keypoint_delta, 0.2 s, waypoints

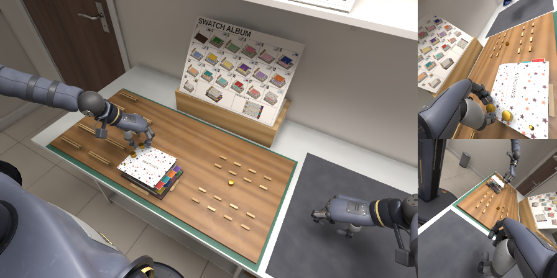R 349 633 233, 0 100 0, -88 0 48, 17, tips 17 24 107, 17 69 107, 6 43 74, -10 40 66, -21 39 60. L -220 652 532, -1 100 0, -96 -1 -29, 24, tips 15 -27 125, 23 -66 125, 7 -66 125, -10 -40 66, -21 -39 60. Base. Camera 748, 3 76 65, 100 -3 0

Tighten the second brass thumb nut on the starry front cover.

R501500500503500498495500502t500499500i500500500m500500499r500500499l500500499 L500500501509500492491499509t500500500i500500500m500500500r500500500l500500499 B500500500
